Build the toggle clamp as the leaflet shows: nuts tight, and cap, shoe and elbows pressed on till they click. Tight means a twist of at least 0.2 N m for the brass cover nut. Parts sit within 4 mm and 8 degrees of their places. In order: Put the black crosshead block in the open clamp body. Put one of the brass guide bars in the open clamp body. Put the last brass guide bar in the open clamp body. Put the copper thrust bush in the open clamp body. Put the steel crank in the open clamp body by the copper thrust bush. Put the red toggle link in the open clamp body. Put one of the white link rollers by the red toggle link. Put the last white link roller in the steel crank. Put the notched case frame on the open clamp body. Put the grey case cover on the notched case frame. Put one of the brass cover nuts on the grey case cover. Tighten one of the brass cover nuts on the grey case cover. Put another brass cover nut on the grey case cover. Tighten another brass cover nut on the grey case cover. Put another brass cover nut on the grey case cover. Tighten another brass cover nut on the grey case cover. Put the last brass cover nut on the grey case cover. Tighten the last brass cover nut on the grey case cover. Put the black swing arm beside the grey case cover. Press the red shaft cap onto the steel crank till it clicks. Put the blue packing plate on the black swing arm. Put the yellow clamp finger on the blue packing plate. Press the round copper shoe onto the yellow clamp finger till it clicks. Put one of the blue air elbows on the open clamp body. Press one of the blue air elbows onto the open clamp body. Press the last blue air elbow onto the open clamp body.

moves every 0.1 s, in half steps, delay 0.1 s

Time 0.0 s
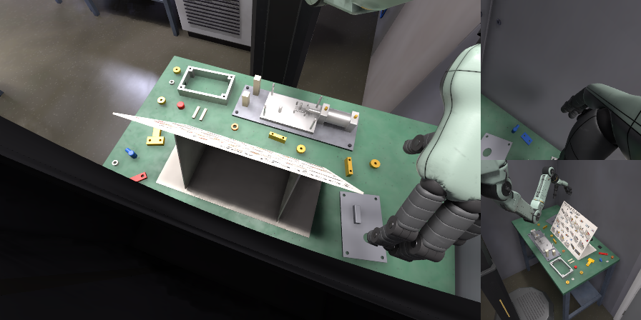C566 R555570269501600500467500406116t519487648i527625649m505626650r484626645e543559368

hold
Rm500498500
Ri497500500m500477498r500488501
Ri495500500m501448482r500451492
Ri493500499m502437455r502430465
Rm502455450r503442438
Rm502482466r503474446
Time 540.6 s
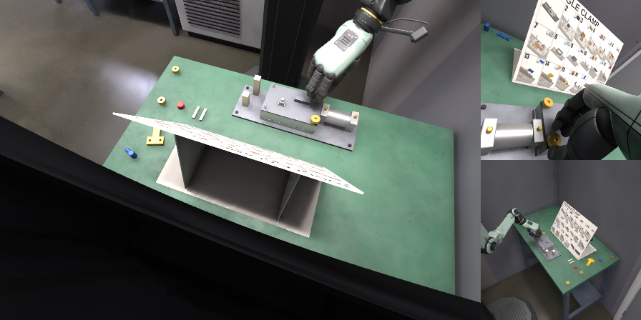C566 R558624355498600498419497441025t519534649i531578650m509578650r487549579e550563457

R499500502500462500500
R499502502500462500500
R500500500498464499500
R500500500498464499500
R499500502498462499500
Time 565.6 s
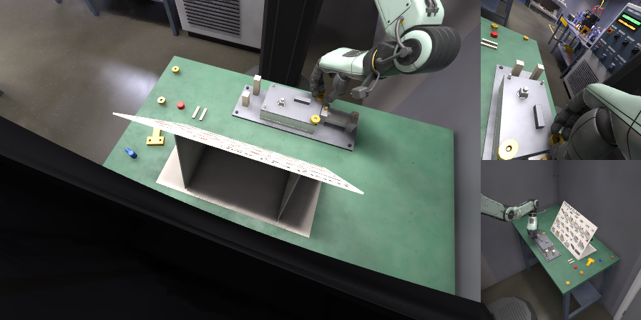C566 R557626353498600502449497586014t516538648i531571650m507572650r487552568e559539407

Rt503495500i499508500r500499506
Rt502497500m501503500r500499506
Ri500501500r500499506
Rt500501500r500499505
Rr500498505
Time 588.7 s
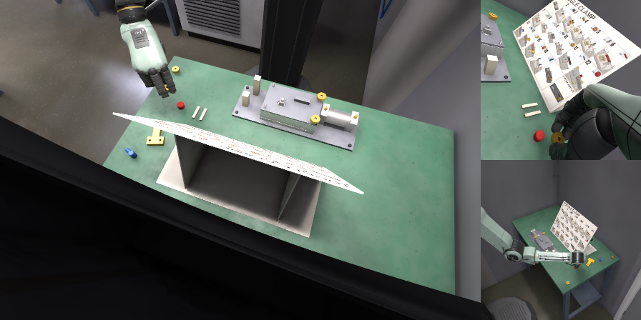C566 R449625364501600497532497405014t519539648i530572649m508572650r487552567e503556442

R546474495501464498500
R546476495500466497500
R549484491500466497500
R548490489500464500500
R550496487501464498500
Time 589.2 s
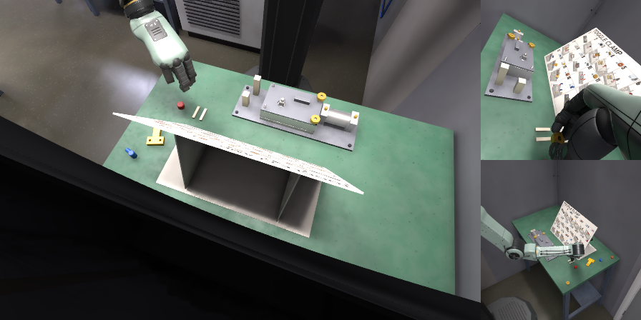C566 R462619363502600498562497421014t519539648i530572649m508572650r487552567e504556439

R547498487501466498500
R548498489500466500500
R551498488500464500500
R551500488501466498500
R548500489501466498500
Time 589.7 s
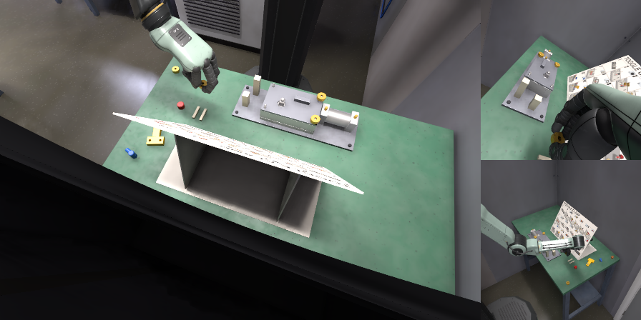C566 R476618360502600499585497447014t519539648i530572649m508572650r487552567e506554433

R547500487501466498500
R547498487501466498500
R548498489500466500500
R548498489498466499500
R548498489500466497500
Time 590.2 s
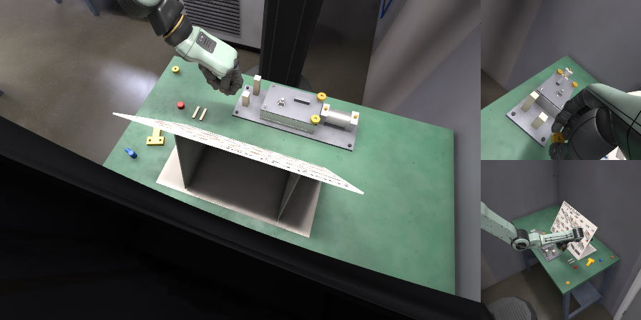C566 R489618356503600500597498478014t519539648i530572649m508572650r487552567e508552426

R548500489501466498500
R546502489500466500500
R541502488500466500500
R540502487500466500500
R538504489500464500500
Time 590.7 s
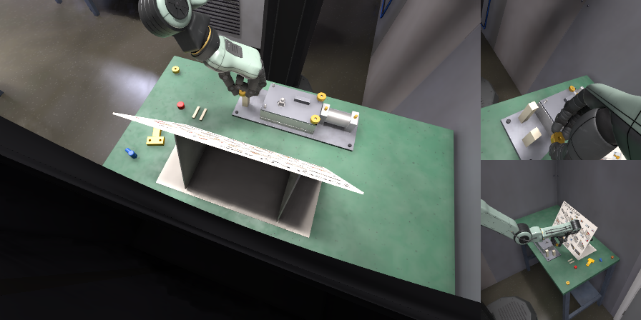C566 R500618353503600500600497508014t519539648i530572649m508572650r487552567e512548417

R538506489500464500500
R537506487500466500500
R533504490500470500500
R530506490500472500500
R526508492500476500500
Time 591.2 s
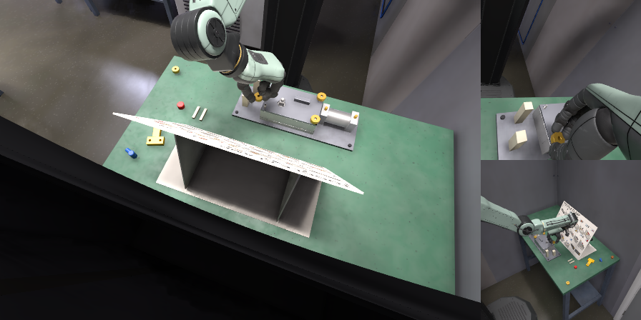C566 R512620349502600502590497543014t519539648i530572649m508572650r487552567e517542408

R519508494500482500500
R512508497500488500500
R507504498500494500500
hold
hold
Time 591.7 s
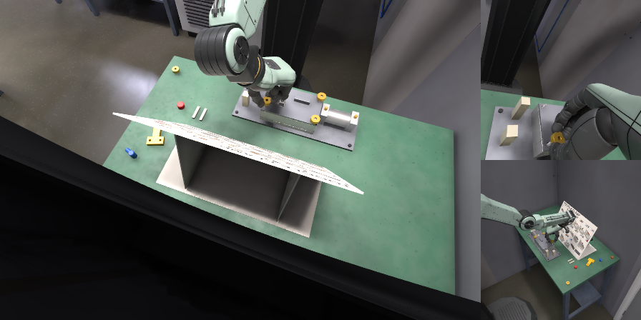C566 R516622348502600502583497556014t519539648i530572649m508572650r487552567e520538402

R500500500500500500500
hold
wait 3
R499502502
R496504502
R496504502
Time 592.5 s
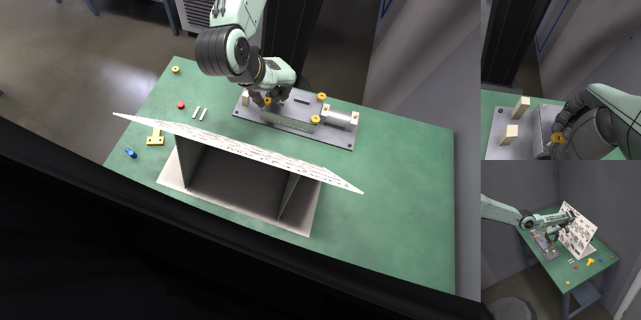C566 R516622348502600502582497556014t519539648i530572649m508572650r487552567e520537402

R496504502
hold
R500500500
hold
hold
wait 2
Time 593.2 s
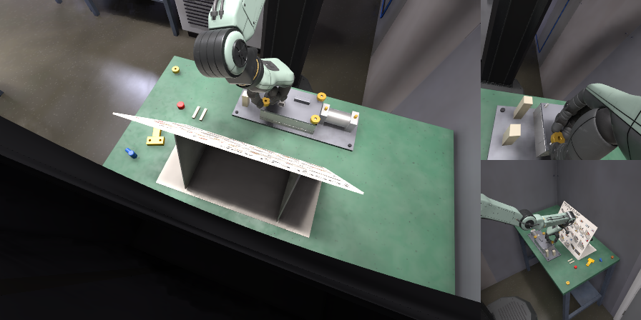C566 R516623348502600502583497556014t519539648i530572649m508572650r487552567e519537401

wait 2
Rm500490495
hold
R500502500
R500504500
R500504500
R501504498
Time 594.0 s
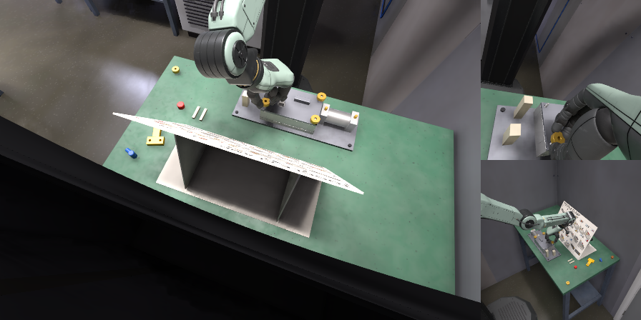C566 R516624348502600502583497556014t519539648i530572649m508572650r487552567e519537401

hold
R500502500
hold
hold
R500502500
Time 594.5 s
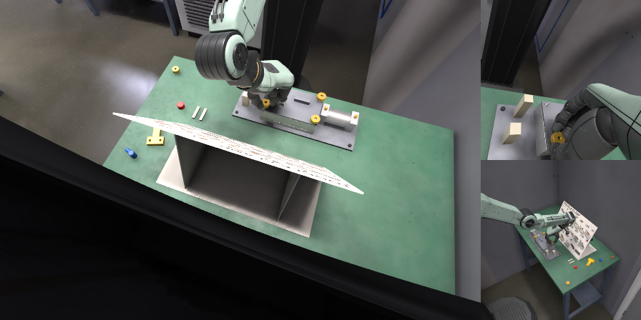C566 R516625348502600502583497556014t519539648i530572649m508572650r487552567e519536400

R500504500
R500504500
R500504500
R500506500
R500504500
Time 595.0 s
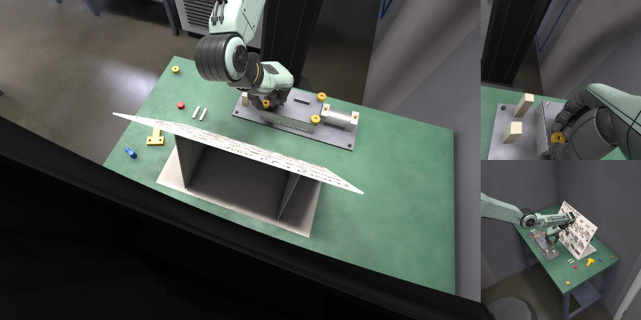C566 R516626348502600502582497556014t519539648i530572649m508572650r487552567e519535400

R500502500
hold
hold
R500502500500516500500
R500502500500532500500
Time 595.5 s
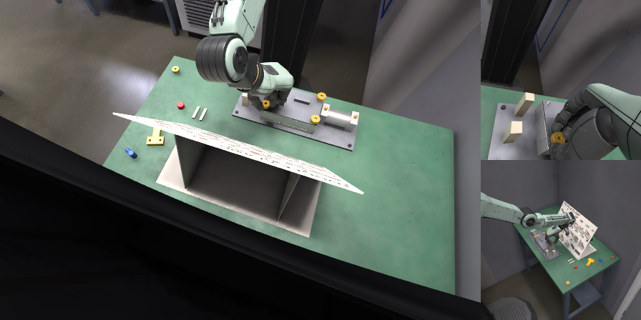C566 R516626348502600502582497556014t519539648i530572649m508572649r487552567e519534399

R499502502500536500500
R499502502500538500500
R500502500500538500500
R500502500500538500500
R499502502498538499500
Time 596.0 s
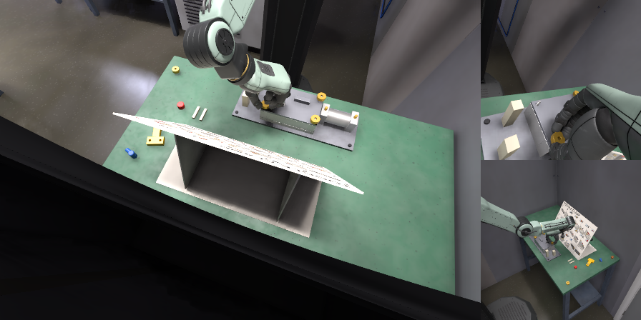C566 R516626348502600502597497523014t519539648i531572649m508572649r487552567e518545410

R499502502498538499500
R500502500500538500500
R500502500500538500500
R499502502500538500500
R499502502500538500500
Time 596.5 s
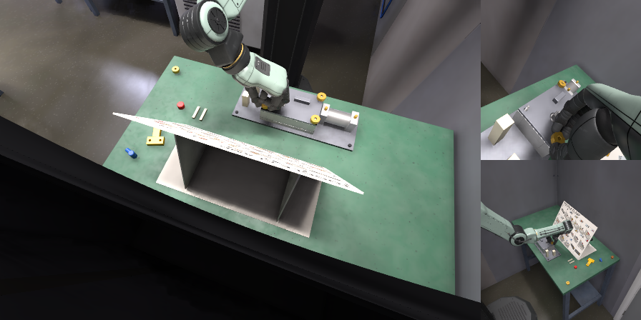C566 R516626349503600501600497491014t519539648i531572649m508572649r487552567e520553422

R500502500500538500500
R500502500498538499500
R499502502498538499500
R499502502499538502500
R500502500499538502500
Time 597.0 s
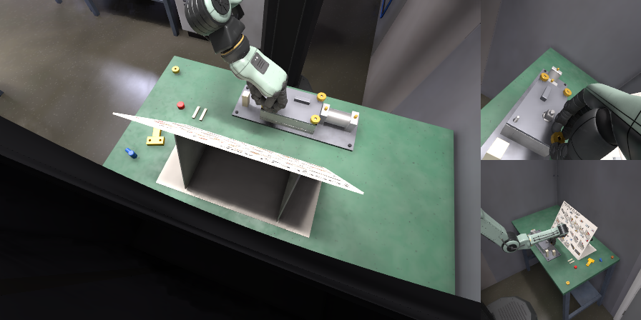C566 R517626349504600499588497453014t519539648i531572649m508572649r487552567e524560433

R500502500500538500500
R499502502500538500500t503518494m499490496
R499502502500538500500
R500502500500538500500
R500502500499538502500
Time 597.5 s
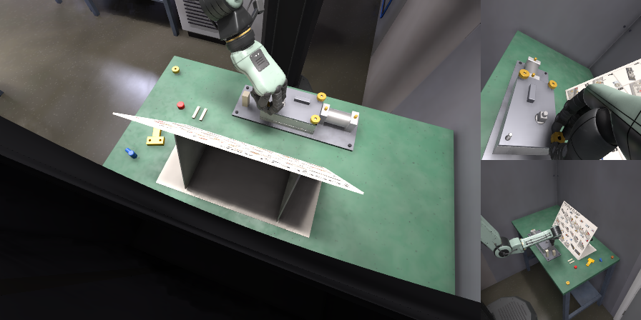C566 R517626349503600498566497425014t520540648i531572649m508572649r487552567e530565444

R500502500499538502500
R499502502500538500500
R499502502500538500500t500514496i499493498m500492497
R500502500500536500500t500516495i499491497m500491496
R500502500499536502500
